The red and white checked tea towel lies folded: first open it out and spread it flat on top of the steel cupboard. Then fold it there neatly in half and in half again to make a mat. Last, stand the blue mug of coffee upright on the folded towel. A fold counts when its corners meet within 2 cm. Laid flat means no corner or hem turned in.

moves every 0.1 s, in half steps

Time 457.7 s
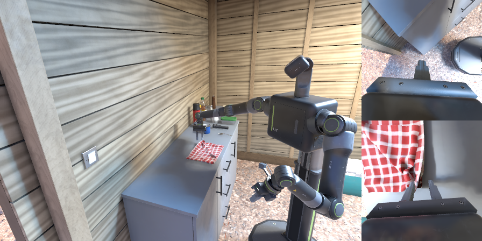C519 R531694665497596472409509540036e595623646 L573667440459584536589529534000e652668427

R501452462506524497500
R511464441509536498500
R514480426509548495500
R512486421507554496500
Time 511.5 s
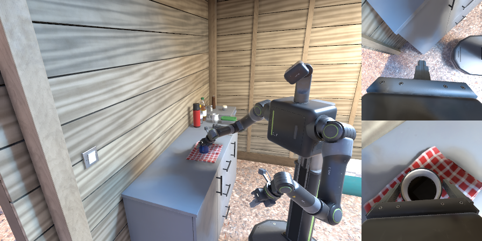C519 R535691632469574560589500546110e613654639 L573675440459583537589529534000e651675428

R519412488496500493500
R524408494492498483500
R527428506488494465500
R529452514483490451500
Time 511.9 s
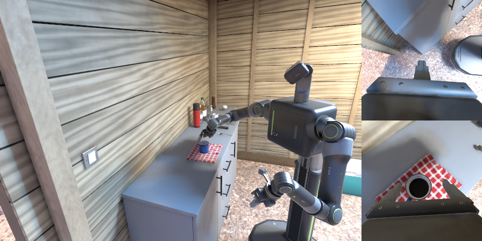C519 R540673631478581555587490549110e605630650 L573675440459583537589529534000e651675428

R530466521480486445500
R530474527480482445500
R531482531480478448500
R534488534477474451500
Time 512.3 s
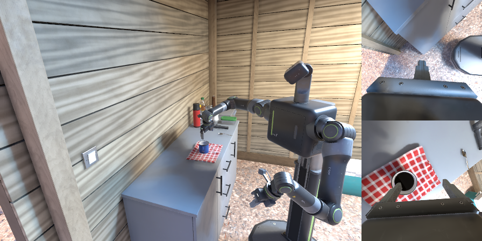C519 R546668636508591541569465563110e601607655 L573675440459583537589529534000e651675428

R534494537471470456500
R531498537466468463500
R532500538465464470500
R531500540462462475500
